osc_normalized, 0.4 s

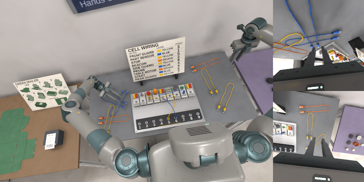R 602 -481 280, 0 0 -100, 0 -100 0, 26. L 584 347 60, -33 -58 -74, 82 -57 8, 26. Base. Camera 29 108 1163, 47 7 -88, -13 -98 -15

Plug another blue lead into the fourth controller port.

[0.000, 0.000, 0.000, 0.000, 0.000, 0.000, 0.59, -0.035, -0.057, -0.071, 0.028, 0.043, -0.014, 0.59, 0.000, 0.000, 0.000]
